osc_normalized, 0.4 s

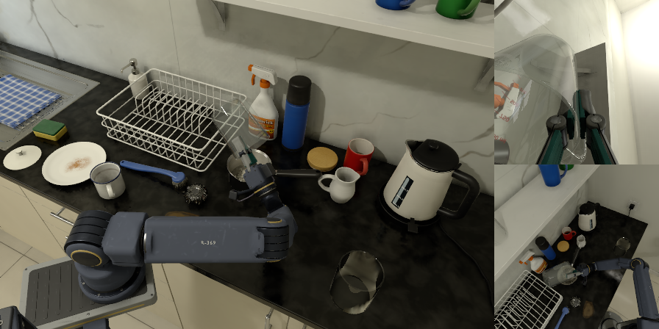R 475 271 1030, -24 82 53, -63 -54 56, 3. Camera 257 -434 1700, 23 66 -72, 95 -32 1

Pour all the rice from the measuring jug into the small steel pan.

[-0.007, 0.031, 0.050, -0.076, -0.033, 0.001, 0.99]
